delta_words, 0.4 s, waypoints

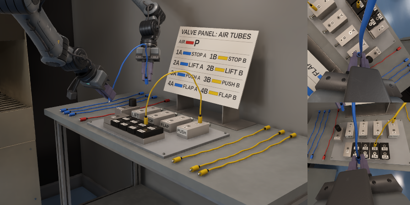R -157 306 1288, 45 68 58, 79 0 -61, 13. L -31 297 1531, -6 93 -36, -99 0 16, 13. Base. Camera 472, 0 25 97, 100 1 0

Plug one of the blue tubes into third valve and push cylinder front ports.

R left 3 up 1 away 2 tipaway 0 close 13 L left 2 away 1 tipaway 0 close 13 B499501500
